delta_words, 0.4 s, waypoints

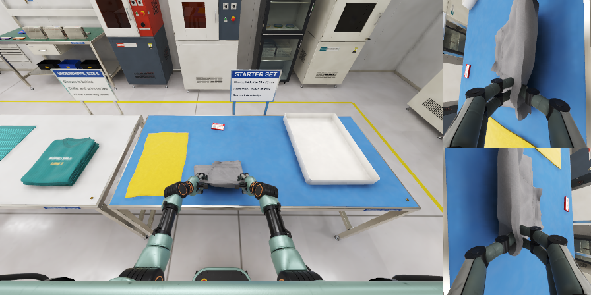R 103 792 423, -31 74 60, 0 -63 78, 1, tips 0 -9 143, 12 9 145, -12 10 145. L -91 791 424, 39 72 58, 0 63 -78, 5, tips 0 10 143, 12 -12 146, -12 -12 146. Base. Head 0 50. Camera 896, 0 77 64, 100 0 0

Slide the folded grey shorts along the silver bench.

R right 1 down 61 near 79 tipaway 8 cw 1 close 1t500516491i500487494m500487495 L down 61 near 80 tipaway 8 ccw 1 tipleft 1 close 5t500483492i500515493m500517493 B500500500
